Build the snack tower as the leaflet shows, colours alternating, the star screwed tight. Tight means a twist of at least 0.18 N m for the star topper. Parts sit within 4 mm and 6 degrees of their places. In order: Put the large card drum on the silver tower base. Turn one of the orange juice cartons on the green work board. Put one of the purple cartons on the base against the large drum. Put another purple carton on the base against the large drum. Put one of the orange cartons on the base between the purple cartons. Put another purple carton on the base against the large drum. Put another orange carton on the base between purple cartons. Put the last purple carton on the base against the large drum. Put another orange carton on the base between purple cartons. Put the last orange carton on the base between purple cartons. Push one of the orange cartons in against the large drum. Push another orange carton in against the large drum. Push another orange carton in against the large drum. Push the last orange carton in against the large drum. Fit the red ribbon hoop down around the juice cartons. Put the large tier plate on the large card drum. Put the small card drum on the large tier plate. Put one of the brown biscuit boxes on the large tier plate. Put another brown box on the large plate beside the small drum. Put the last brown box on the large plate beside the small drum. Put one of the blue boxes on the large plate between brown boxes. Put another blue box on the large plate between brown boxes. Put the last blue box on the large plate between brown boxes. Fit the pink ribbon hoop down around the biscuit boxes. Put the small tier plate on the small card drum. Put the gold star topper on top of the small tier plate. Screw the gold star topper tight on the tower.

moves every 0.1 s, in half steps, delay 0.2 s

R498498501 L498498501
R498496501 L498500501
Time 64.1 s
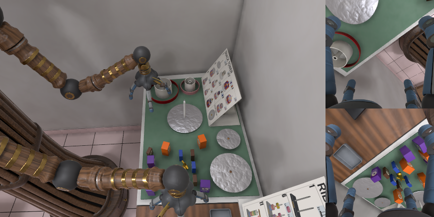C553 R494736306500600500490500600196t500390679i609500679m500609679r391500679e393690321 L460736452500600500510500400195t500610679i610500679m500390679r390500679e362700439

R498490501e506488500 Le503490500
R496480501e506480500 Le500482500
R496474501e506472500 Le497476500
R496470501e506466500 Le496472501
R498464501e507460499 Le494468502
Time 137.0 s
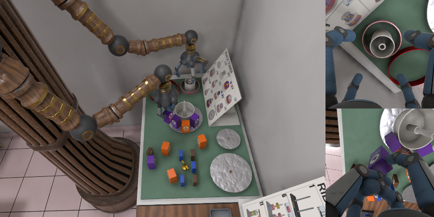C553 R486746436500600498581499441000t500519648i530500681m500475608r469500680e406683370 L523764519500600500512500401136t500578678i578500679m500422679r422500679e425675487

R530496610504516499500
R524502591504514499500
R518506569504510499500
R512512540504506499500
R505512517
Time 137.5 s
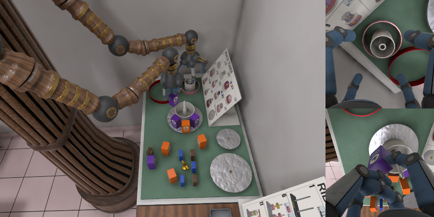C553 R494747463499600498572499430000t500520648i530500681m500476609r469500680e425672385 L523765519500600500512500401136t500578678i578500679m500422679r422500679e425675487

R500508503
hold
hold
hold
R497512497
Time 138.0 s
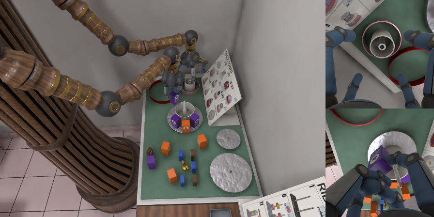C553 R494750466500600500571500430000t500520648i530500681m500476609r469500680e426671386 L523764519500600500512500401136t500578678i578500679m500422679r422500679e425675487

R497528497
R496552498500500503500
R496568498
R498570494e517486517
R501562492
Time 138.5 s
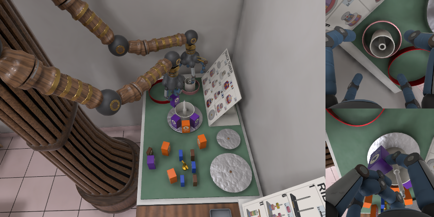C553 R494761466498600499571501430000t500520648i530500681m500476609r469500680e427670389 L523765519500600500512500401136t500578678i578500679m500422679r422500679e425675487

R502544493
R497528497
R499514498
R499506498
R499500498
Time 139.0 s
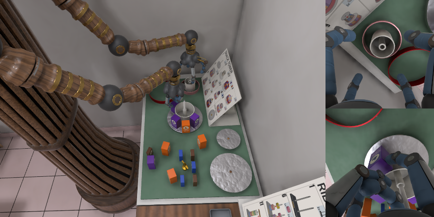C553 R494773465498600500571501430000t500520647i530501681m500476609r469500680e429668392 L523765519500600500512500401136t500578678i578500679m500422679r422500679e425675487

hold
hold
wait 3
R496496495
hold
hold
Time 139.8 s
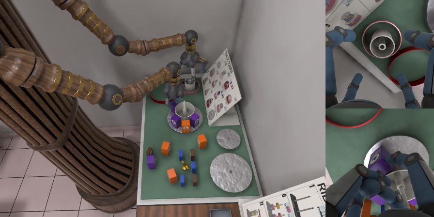C553 R495774465498600500571501430000t500520648i530501681m500476609r469500680e429668392 L523765519500600500512500401136t500578678i578500679m500422679r422500679e425675487

hold
Rt500508490i509500500r491500500
Ri507500499r493500499
Rt500508491i507500499r493500499
Ri505500500r496500500
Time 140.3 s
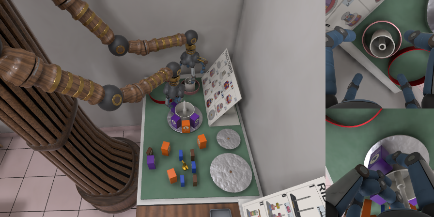C553 R494773465498600500571501430000t500520648i534500680m500476608r465500680e429668392 L523765519500600500512500401136t500578678i578500679m500422679r422500679e425675487

Rt500508491i501500500r499500500
Rr501500500
hold
Rt500508489
hold
Rt500508489i500500499
Rt500508490
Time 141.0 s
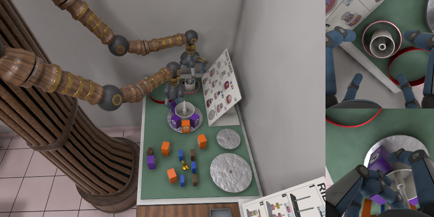C553 R494773465498600500571501430000t500520648i537500679m500476608r463500679e429668392 L523765519500600500512500401136t500578678i578500679m500422679r422500679e425675487

hold
Rt500508491
R499494498t500508491
R497486497
R495470491
R493460480t500508488
R484464445500494500500
R475474410500486500500t500508489
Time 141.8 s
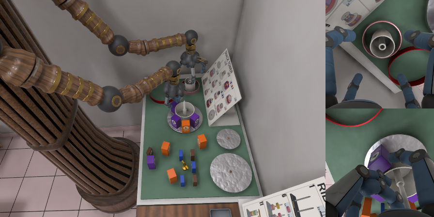C553 R494769464499600500571501430000t500520649i537500679m500476609r463500679e426670388 L523765519500600500512500401136t500578678i578500679m500422679r422500679e425675487

R469488389500480500500
R467500383498478501500t500508491
R464506383498478501500t500508491
R465504382497476500500t500508491
R467502380497476500500
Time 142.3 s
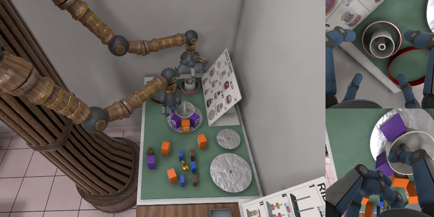C553 R488764438499600501581502442000t500520649i537500679m500476608r463500679e405683370 L523764519500600500512500401136t500578678i578500679m500422679r422500679e425675487

R468500382497478500500
R469500383497478500500t500508489
R473500388497480500500
R478506408497484500500t500508489
R480512432497488500500
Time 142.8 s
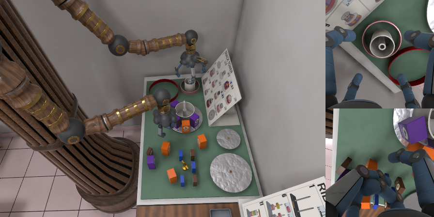C553 R480764406500600501592501460000t500520648i537500679m500476609r463500679e380688368 L523764519500600500512500401136t500578678i578500679m500422679r422500679e425675487

R487516458497492500500t500508490
R494516481497496500500t500508491
R498510491t500508491
hold
hold
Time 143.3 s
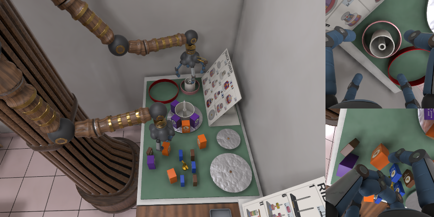C553 R477768393500600501595500468000t500520649i537500679m500476608r463500679e375688368 L523764519500600500512500401136t500578678i578500679m500422679r422500679e425675487

Rt500508489
hold
Rt500508489
R497500500t500508490
hold
Rt500508491
R499500498t500508491
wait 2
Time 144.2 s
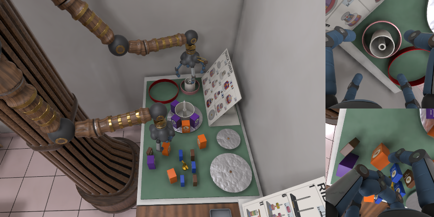C553 R477768393500600500595500468000t500520650i537500679m500476608r463500679e375688368 L523765519500600500512500401136t500578678i578500679m500422679r422500679e425675487

R497508500500498500500t500508488
R497518500m500498504
R499528498500498500500t500508489
R499534498
R497528500t500508491
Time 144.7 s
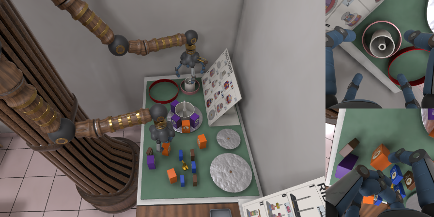C553 R477771393500600500595500469000t500520647i537500679m500476608r463500679e376688368 L523764519500600500512500401136t500578678i578500679m500422679r422500679e425675487

R497518500t500508491
R499510498t500508491
R497506497
R497502497
Rt500508489
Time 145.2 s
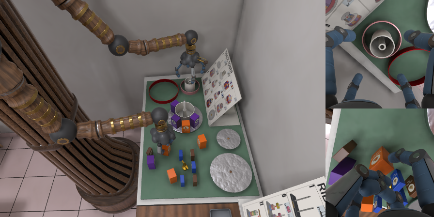C553 R477777393500600500595500470000t500520649i537500679m500476608r463500679e377688368 L523764519500600500512500401136t500578678i578500679m500422679r422500679e425675487

hold
Rt500508489
Rt500508490i493500501r509500500
hold
Rt500508491i492500500r509500499
Rt500508491i492499499
Ri489499497r507501498
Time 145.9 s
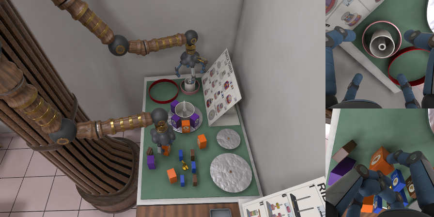C553 R477777393500600500595500470000t500520650i533500680m500476608r469500680e377688368 L523764519500600500512500401136t500578678i578500679m500422679r422500679e425675487

Ri488499497r511501497
Rt500508489i487499496r513502496
Rt500508489i485499494r514502495
Ri484499493r516502493
hold
hold
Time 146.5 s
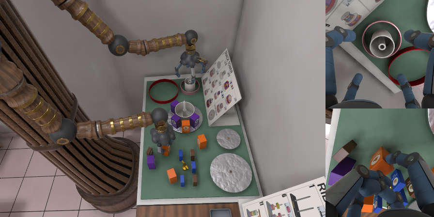C553 R477777393500600500595500469000t500520648i531500681m500476608r470500681e377688368 L523764519500600500512500401136t500578678i578500679m500422679r422500679e425675487

R499496498
R497488500
R500468506
R502450517500498500500
R504432547500494500500
R508424576500488500500
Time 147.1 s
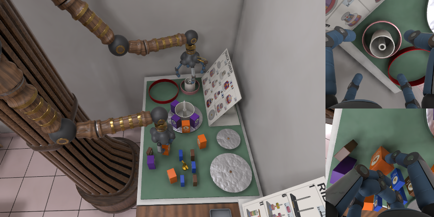C553 R477773394500600500595500470000t500520647i531498681m500476608r470502681e376688368 L523764519500600500512500401136t500578678i578500679m500422679r422500679e425675487

R509430593500484500500
R512440601500482500500
R511446607501482502500e581488493
R513452609501480502500e592482496
R514462607501480502500e595478505
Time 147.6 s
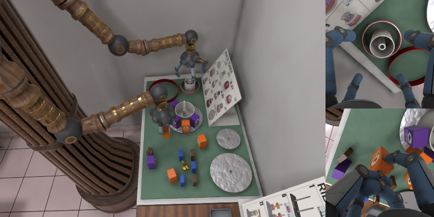C553 R480755417500600499598499482000t500520648i531498681m500476608r470502681e390687367 L523765519500600500512500401136t500578678i578500679m500422679r422500679e425675487

R511472607503482500500e591474516
R508486591503488500500
R505498573503490500500
R504504550
R504504529503496500500
